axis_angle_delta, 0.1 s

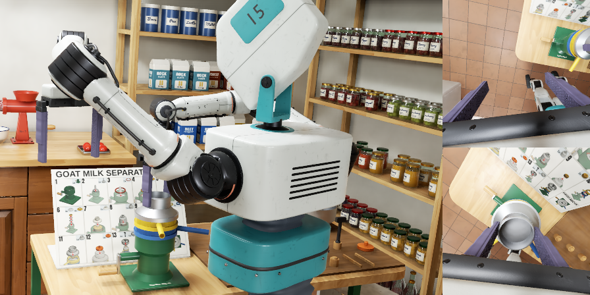R 467 4 1041, 0 0 -100, 19 -98 1, 75. L 426 310 1208, 0 0 -100, 0 -100 0, 128. Base. Camera -799 1010 1530, 70 -69 -20, -69 -72 8

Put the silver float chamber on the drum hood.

right position: 0.0 0.0 0.1; rotation: 0.67 -0.17 0.72 0.1; gripper: 9.2
left position: 0.0 0.0 0.0
base: 0.0 0.0 0.0
